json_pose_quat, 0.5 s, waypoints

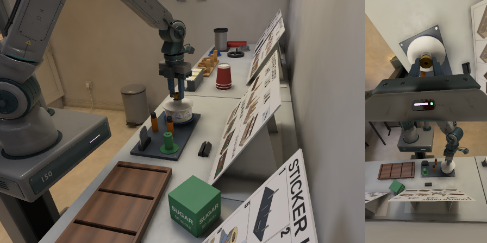R 374 371 877, -1 0 -100, 97 -22 -1, 30. Camera 745 -404 1235, -37 80 -48, 92 38 -6
{"arm": {"position": [0.374, 0.371, 0.877], "rotation": [0.005, -0.782, -0.623, 0.003], "gripper": 0.030}}

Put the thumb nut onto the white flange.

{"arm": {"position": [0.375, 0.372, 0.877], "gripper": 0.045}}
